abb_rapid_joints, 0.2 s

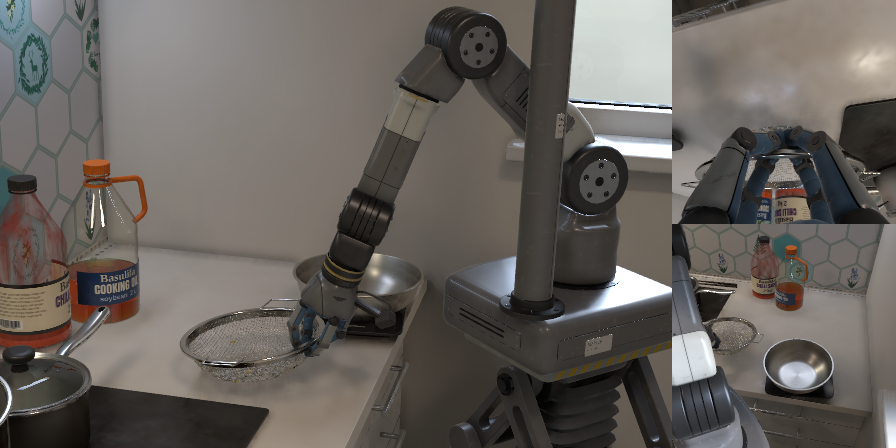R joints -77 38 119 -66 16 62, 163 374 920, 30 20 -93, 17 95 26, 2, tips 0 -6 120, 5 0 122, 0 10 121, -9 0 121. Torso joints 305. Camera -1138 1142 1587, 81 -50 -30, -52 -85 2
MoveAbsJ [-77.2,38.3,118.9,-65.6,16.0,62.0], vmax, fine, tool0;
g_MoveTo 2.3;
Set_thumb [0.0,-5.5,120.2];
Set_index [5.0,0.0,121.8];
Set_middle [0.0,10.1,121.4];
Set_ring [-8.9,0.0,120.6];
Set_torso [304.9];

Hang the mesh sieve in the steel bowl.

MoveAbsJ [-77.7,34.1,119.4,-57.0,18.4,53.5], vmax, fine, tool0;
g_MoveTo 0.0;
Set_thumb [0.0,15.4,103.5];
Set_index [-28.8,0.0,88.2];
Set_middle [0.0,-23.2,91.9];
Set_ring [22.7,0.0,92.7];
